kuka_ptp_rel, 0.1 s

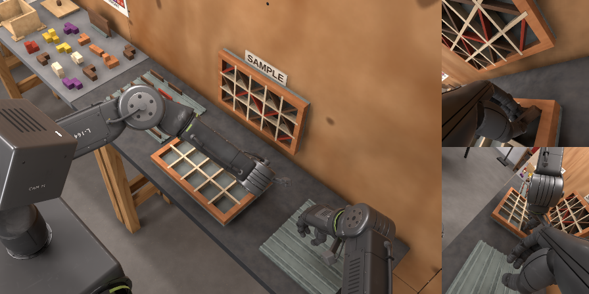R joints 96 64 -97 96 122 -65 -56, 500 -254 130, 0 0 -100, 17 99 0, 14, tips 13 26 104, 20 53 105, 5 53 105, -9 33 55, -17 33 50. L joints 101 -10 -129 69 80 -81 129, 581 -13 36, 7 9 -99, -67 -74 -11, 1, tips 13 -32 105, 20 -46 105, 6 -46 106, -9 -36 47, -18 -36 43. Torso joints 706. Base. Camera 41 -435 995, 45 45 -78, 71 -70 0

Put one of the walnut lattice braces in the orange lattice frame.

R: PTP_REL {A1 0.05, A2 -0.03, A3 0.02, A4 -0.03, A5 0.01, A6 -0.06, A7 0.04}
R: GRIP(14.2)
L: PTP_REL {A1 0.11, A2 0.05, A3 -0.03, A4 0.42, A5 -0.61, A6 0.33, A7 -0.29}
L: GRIP(0.0)
